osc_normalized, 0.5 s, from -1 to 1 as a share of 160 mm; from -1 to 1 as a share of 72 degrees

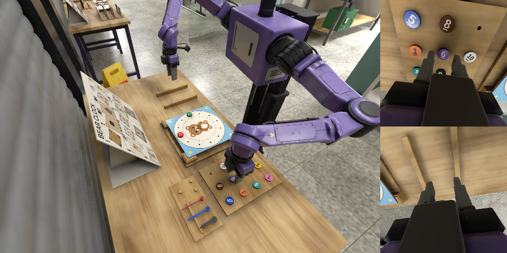R 459 -107 134, 0 0 -100, 17 -99 0, 40. L 390 479 45, 0 0 -100, 10 -99 0, 37. Base. Camera 636 738 646, -21 -65 -73, -95 32 -2

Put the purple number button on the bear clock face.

[0.000, 0.000, 0.000, 0.000, 0.000, 0.000, 0.15, 0.007, 0.004, -0.120, 0.000, 0.001, 0.017, 0.21, 0.000, 0.000, 0.000]
